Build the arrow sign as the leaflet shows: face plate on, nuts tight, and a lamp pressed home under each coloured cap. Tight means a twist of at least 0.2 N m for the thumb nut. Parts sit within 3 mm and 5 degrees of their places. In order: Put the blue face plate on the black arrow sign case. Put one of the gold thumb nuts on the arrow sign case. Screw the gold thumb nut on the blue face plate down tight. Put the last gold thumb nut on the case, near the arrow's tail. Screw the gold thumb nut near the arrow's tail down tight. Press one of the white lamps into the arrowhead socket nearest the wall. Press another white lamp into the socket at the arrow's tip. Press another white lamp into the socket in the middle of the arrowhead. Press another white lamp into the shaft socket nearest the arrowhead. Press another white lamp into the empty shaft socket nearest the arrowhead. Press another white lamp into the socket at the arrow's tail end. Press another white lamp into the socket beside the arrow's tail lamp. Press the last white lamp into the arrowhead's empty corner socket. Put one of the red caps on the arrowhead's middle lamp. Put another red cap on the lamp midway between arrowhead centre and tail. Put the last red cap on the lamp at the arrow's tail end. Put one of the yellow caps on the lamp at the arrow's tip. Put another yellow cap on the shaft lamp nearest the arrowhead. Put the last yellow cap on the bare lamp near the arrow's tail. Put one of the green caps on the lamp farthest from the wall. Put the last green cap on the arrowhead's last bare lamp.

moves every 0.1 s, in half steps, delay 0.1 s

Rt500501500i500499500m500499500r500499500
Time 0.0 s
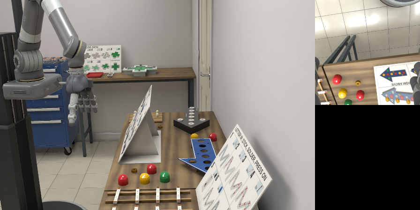C516 R412613619500600500520500598152t500408676i530590678m500590678r470590678e363481679

R509494505500508500500t500509500i500491500m500491500r500491500
R521484513500520500500t500512500i500488500m500488500r500488500
R537472521500540500500t500511499i500489499m500489499r500489499
R552462530500558500500t500508499i500490499m500490499r500490499
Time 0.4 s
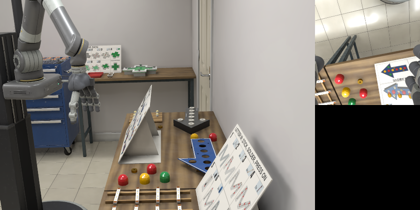C516 R414611620500600500527500596143t500415677i530582679m500582679r470582679e363481680

R560458533500570500500t500507500i500491500m500490500r500490500
R560458533500576500500t500506500i500495500m500495500r500495500
R558458534501580502500t500505500i500499500m500499500r500499500
R560458533501580502500t500502501i500496500m500496500r500496500
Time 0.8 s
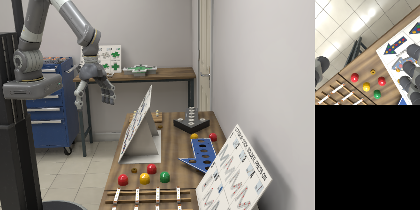C516 R428601628500600500576500565122t500425676i530571678m500570678r470570678e367480686

R561458535500578500500t500500499i500498500m500498500r500498500
R560458533500572500500t500503499m500499500
R549464529500558500500t500509501i500496501m500496501r500496501
R538474523502540499500t500502500i500501500m500501500r500501500
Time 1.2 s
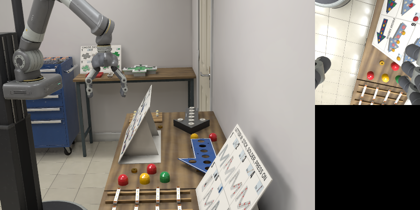C516 R441592635500600500599501513117t500428676i530568678m500568678r470568678e371481692

R523484514502522499500i500501500m500501500r500501500
R509494505500508500500t500498499
hold
hold
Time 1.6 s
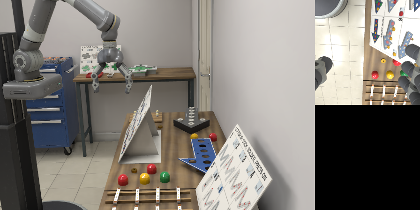C516 R445589638499600500600501498116t500429676i530568678m500568678r470568678e373481694

hold
B504500500
B515500500
B528500500
B541500500
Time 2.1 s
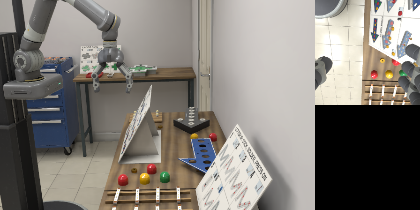C516 R446589637500600500600500498116t500429676i530569678m500568678r470568678e376481693

B551500500
B557500500
B560500500
B559500500
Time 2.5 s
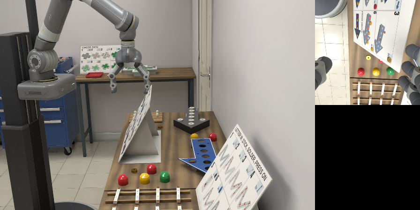C516 R468589633500600500600500498116t500429676i530569678m500568678r470568678e396481689

B553500500
B545500500
B534500500
B521500500
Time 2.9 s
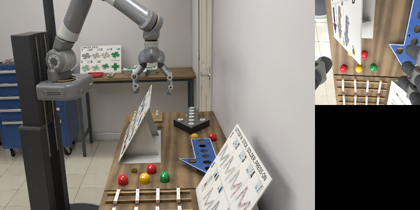C516 R489589629499600500600501498116t500429676i530569678m500568678r470568678e420481684

hold
hold
hold
hold
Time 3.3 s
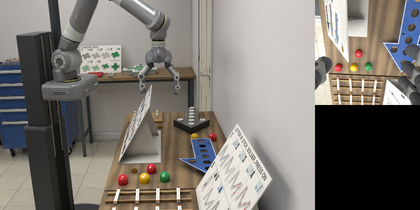C516 R496589627499600500600501498116t500429676i530569678m500568678r470568678e425481683

hold
hold
hold
hold
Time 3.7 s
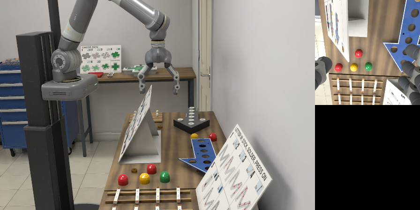C516 R496589627500600500600500498116t500429676i530569678m500568678r470568678e425481683

R511480500
R529464501
R564468501501500497500
R598484499
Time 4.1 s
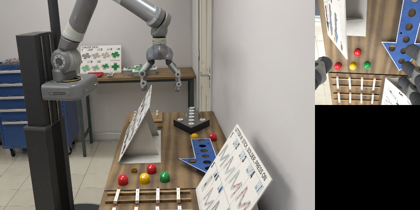C516 R498586627500600500600500498116t500429676i530569678m500568678r470568678e425481683

R619496499501500497500
R622504500
R616514500500500496500
R608530499502500495500
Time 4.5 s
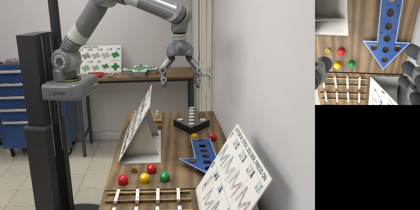C516 R519583627501600501600499498116t500429676i530569678m500568678r470568678e441493679

R587558499502500495500
R563580499499500494500
R537590499499500494500
R519592498
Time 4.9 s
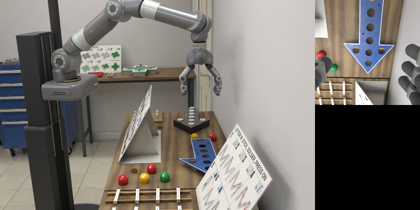C516 R542594627503600502600497498116t500429676i530569678m500568678r470568678e455509674

R507592497
R502592499
R500590500
R497588499
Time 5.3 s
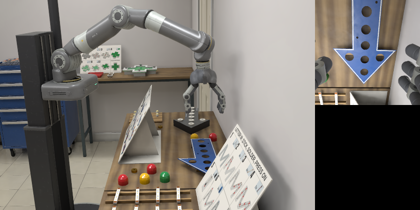C516 R545614627504600502600496498116t500429676i530569678m500568678r470568678e459516672

R499588498
R498586501
R498572501
R500554500
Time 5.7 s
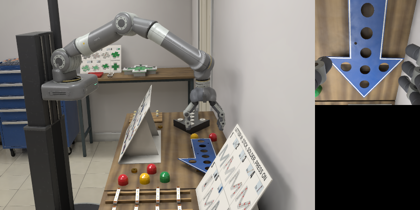C516 R545634627505600502600495498116t500429676i530569678m500568678r470568678e463524670

R500528500
hold
hold
hold
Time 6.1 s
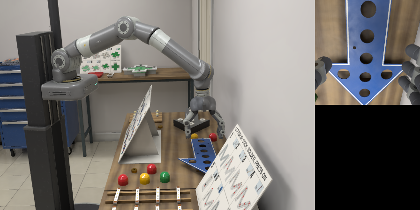C516 R545641627505600502600495498116t500429676i530569678m500568678r470568678e464528669

hold
R502522499
R504546498
R506564499
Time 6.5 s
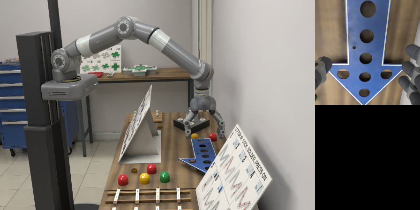C516 R545643627505600502600495498116t500429676i530569678m500568678r470568678e465528668

R504568500
R503566501
R502558499
R502546499
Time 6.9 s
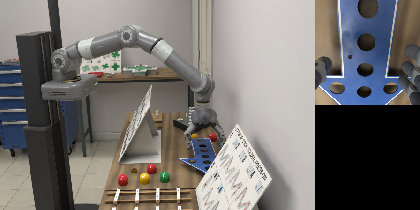C516 R546657627505600502600495498116t500429676i530569678m500568678r470568678e468538667

R500534500
R500518500
hold
hold
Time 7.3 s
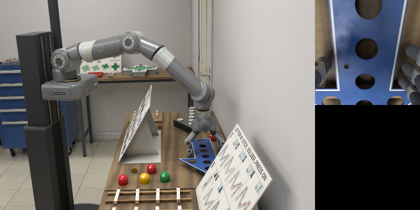C516 R546665626505600502600495498116t500429676i530569678m500568678r470568678e469544666

hold
Rt500510500i500492500m500492500r500492500
Rt500513500i500488500m500488500r500489500
Rt500512500i500488500m500488500r500488500
Rt500498500i500501500m500501500r500501500
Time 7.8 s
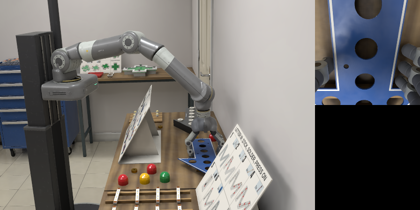C516 R546665626505600502600495498100t500437676i530560678m500560678r470560678e469544666

R500498500t500499501i500502500m500502500r500501500
Rt500506501i500498500m500498500r500498500
Rt500518500i500490500m500490500r500490500
Rt500518499i500489500m500489500r500489500
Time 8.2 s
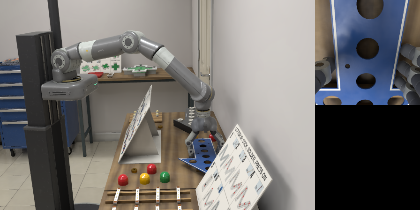C516 R546665626505600502600495498098t500438677i530559678m500559678r470559678e469543666

Rt500517499i500489500m500489500r500489500
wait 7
R500500500500498500500
hold
hold
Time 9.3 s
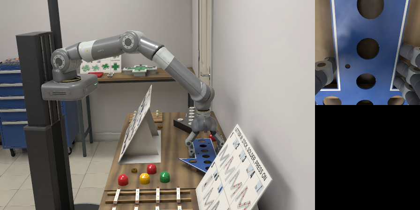C516 R546665626506600502600495499095t500440676i530557678m500557678r470557678e469543666

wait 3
R498492501
R498480501
R500470500
R500468500
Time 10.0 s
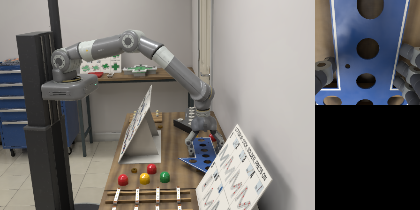C516 R546663626505600502600495499095t500440676i530557678m500557678r470557678e468542666

R500476500
R502486499
hold
hold
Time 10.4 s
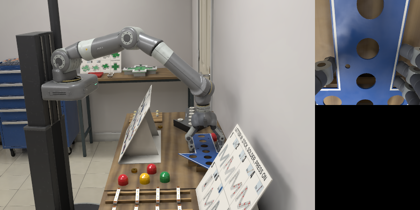C516 R546659626505600502600495499095t500440676i530557678m500557678r470557678e468539666

hold
R498476505e498482512
R497454514e495464519
R500444539
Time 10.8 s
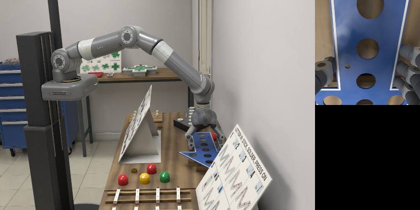C516 R546655627506600502600494499095t500440676i530557678m500557678r470557678e468538667

R497452564
R499468583500502500500
R498484590
R497494593501502502500
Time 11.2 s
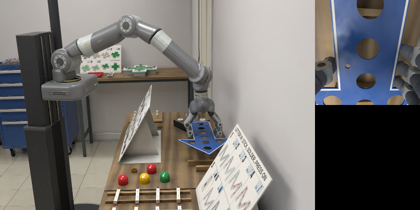C516 R546647642506600502600494498095t500440676i530557678m500557678r470557678e466526675

R497496595
R497498595498502501500
R497498595
R497498595500502500500
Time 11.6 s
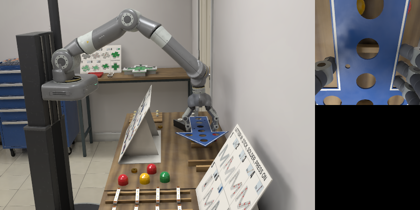C516 R545647660506600501600494497095t500440676i530557678m500557678r470557678e466520687

R497496593
R497498593501502502500
R497498595
R497498595500502500500
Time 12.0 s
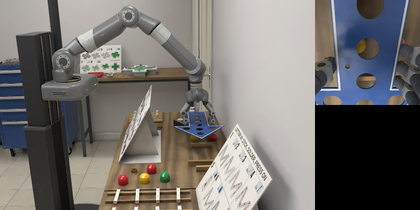C516 R545647683506600501600495495095t500440676i530557678m500557678r470557678e465517698

R497498595500502500500
R497498595500502500500
R497498593500502500500
R497498593500502500500e493502560
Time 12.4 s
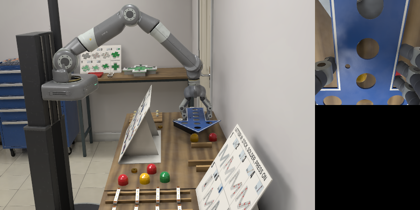C516 R544647704506600501600494493095t500440676i530557678m500557678r470557678e464515710

R497496595500502500500
R497498595500502500500
R497498593500502500500
R498498592
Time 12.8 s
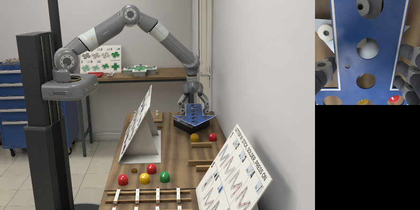C516 R544647725506600501599494491095t500440676i530557678m500557678r470557678e462516722

R499500594500502500500
R498510590
R498520581
R498532555
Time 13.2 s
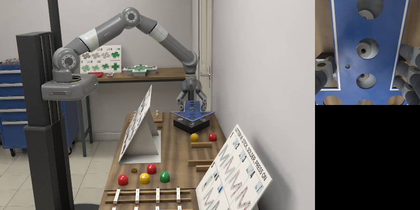C516 R543648743506600500599495490095t500440676i530557678m500557678r470557678e461520733

R499536527
R499524507
hold
hold
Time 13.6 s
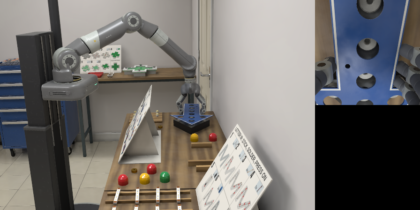C516 R543655751505600500599495490095t500440676i530557678m500557678r470557678e462525738

hold
hold
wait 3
R500496504500502500500
R500496511498504501500
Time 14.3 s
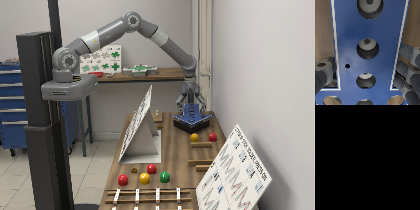C516 R543655751506600501599494490095t500440676i530557678m500557678r470557678e462525737

R500498509
hold
hold
hold
